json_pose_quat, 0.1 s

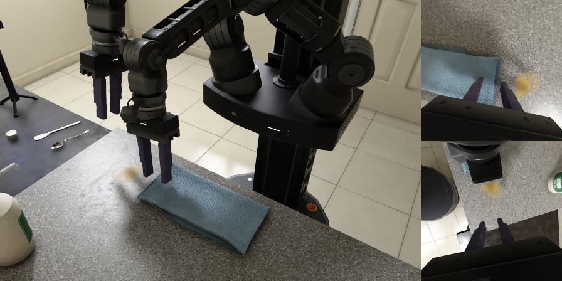R 529 -224 1029, 20 0 -98, 98 0 20, 30. L 561 -56 940, 18 16 -97, 1 -99 -16, 44. Camera 976 358 1496, -65 -43 -62, -55 83 1
{"right": {"position": [0.529, -0.224, 1.029], "rotation": [0.071, 0.703, 0.704, 0.073], "gripper": 0.030}, "left": {"position": [0.561, -0.056, 0.940], "rotation": [0.080, -0.993, 0.000, -0.089], "gripper": 0.044}}

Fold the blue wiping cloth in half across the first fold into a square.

{"right": {"position": [0.529, -0.223, 1.029], "rotation": [0.071, 0.703, 0.704, 0.072]}, "left": {"position": [0.561, -0.056, 0.932], "rotation": [0.078, -0.993, 0.002, -0.089]}}
